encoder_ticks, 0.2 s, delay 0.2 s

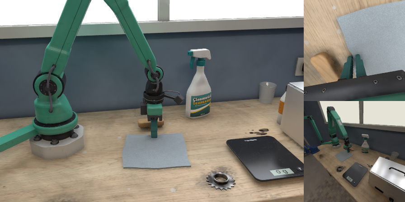R joints -44 20 134 26 7, 230 222 15, 0 0 -100, 60 -80 0, 9. Camera 746 -544 522, -52 76 -39, 83 56 0
1547,2279,3573,2340,2126,9

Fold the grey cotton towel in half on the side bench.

1564,2285,3576,2331,2110,8
